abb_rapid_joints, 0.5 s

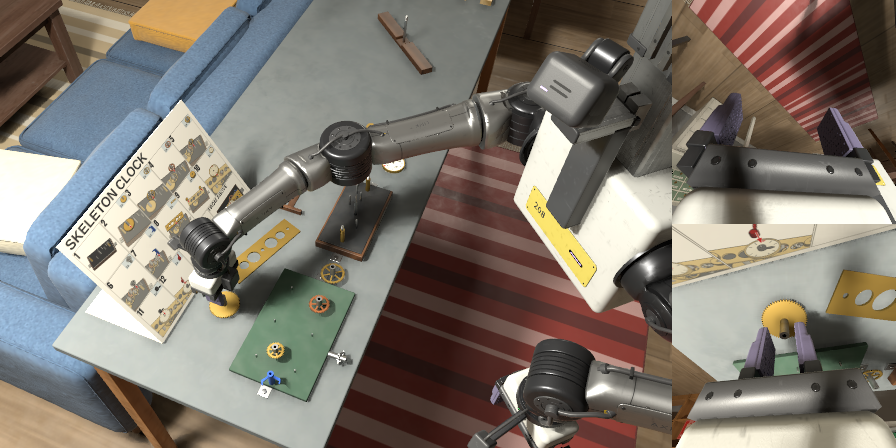R joints 85 14 -92 35 -91 84 -114, 722 -205 859, 0 0 -100, -71 -71 0, 28. L joints -16 129 26 125 125 -74 45, 377 311 1086, 0 0 -100, 0 -100 0, 94. Torso joints 404. Base. Camera 731 486 1946, -22 -56 -80, -93 36 0
T_ROB_R: MoveAbsJ [84.5,13.8,-91.6,35.1,-90.8,84.0,-113.6], vmax, fine, tool0;
T_ROB_R: g_MoveTo 27.6;
T_ROB_L: MoveAbsJ [-15.8,129.1,26.4,125.3,124.6,-73.8,44.9], vmax, fine, tool0;
T_ROB_L: g_MoveTo 94.0;
Set_torso [404.4];
Set_base [0.0,0.0,0.0];

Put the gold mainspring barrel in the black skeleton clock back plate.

T_ROB_R: MoveAbsJ [82.9,12.8,-91.8,32.9,-91.1,82.3,-114.6], vmax, fine, tool0;
